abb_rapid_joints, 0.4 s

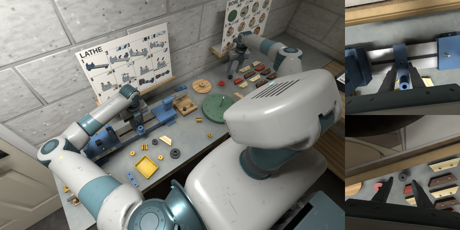R joints 76 61 -90 49 -87 76 -168, 616 -701 70, 0 1 -100, -42 -91 -1, 59. L joints 72 26 -84 103 73 -92 76, 572 78 92, 0 1 -100, 1 -100 -1, 36. Torso joints 806. Base. Camera 48 221 926, 47 -33 -82, -56 -83 1
T_ROB_R: MoveAbsJ [75.5,61.1,-89.7,49.0,-86.7,76.0,-167.5], vmax, fine, tool0;
T_ROB_R: g_MoveTo 59.3;
T_ROB_L: MoveAbsJ [72.0,25.9,-83.6,102.6,73.4,-92.1,76.1], vmax, fine, tool0;
T_ROB_L: g_MoveTo 35.8;
Set_torso [805.7];
Set_base [0.0,0.0,0.0];

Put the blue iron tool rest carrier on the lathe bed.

T_ROB_R: MoveAbsJ [75.5,61.1,-89.7,49.1,-86.7,76.0,-167.5], vmax, fine, tool0;
T_ROB_L: MoveAbsJ [71.4,25.9,-83.8,102.4,72.7,-91.7,76.0], vmax, fine, tool0;
T_ROB_L: g_MoveTo 25.6;
Set_base [-0.1,0.1,0.0];
